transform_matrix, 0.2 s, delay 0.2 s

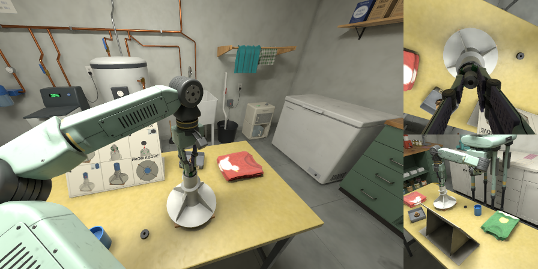R 591 -69 1038, 0 1 -100, -35 94 0, 21. Base. Camera 243 -23 1365, 83 -22 -52, -25 -97 0
matrix: -0.936 -0.351 0.003 0.591 -0.351 0.936 0.006 -0.069 -0.005 0.005 -1.000 1.038; gripper: 0.021
base: 0.000 0.000 0.000

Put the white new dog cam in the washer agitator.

matrix: -0.936 -0.351 0.000 0.591 -0.351 0.936 0.004 -0.069 -0.002 0.004 -1.000 1.033; gripper: 0.016
